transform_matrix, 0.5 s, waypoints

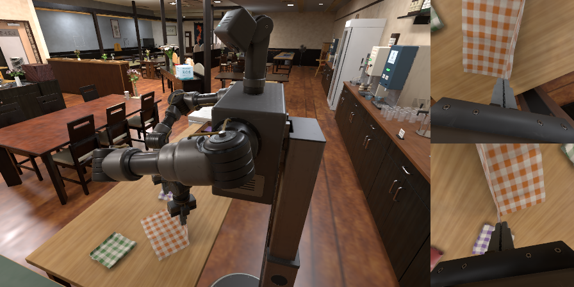R 463 -128 120, -2 3 -100, 71 70 0, 2. L 301 35 120, 3 -2 -100, -71 -70 0, 2. Base. Camera -3 654 841, 23 -86 -45, -97 -26 0
right matrix: -0.702 0.711 -0.024 0.463 0.711 0.703 0.028 -0.128 0.037 0.003 -0.999 0.120; gripper: 0.002
left matrix: 0.700 -0.714 0.029 0.301 -0.713 -0.700 -0.025 0.035 0.038 -0.003 -0.999 0.120; gripper: 0.002
base: 0.000 0.000 0.000

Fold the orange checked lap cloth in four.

right matrix: -0.702 0.712 -0.020 0.471 0.711 0.703 0.026 -0.118 0.032 0.004 -0.999 0.118; gripper: 0.005
left matrix: 0.699 -0.715 0.027 0.303 -0.714 -0.699 -0.024 0.044 0.036 -0.002 -0.999 0.116; gripper: 0.000
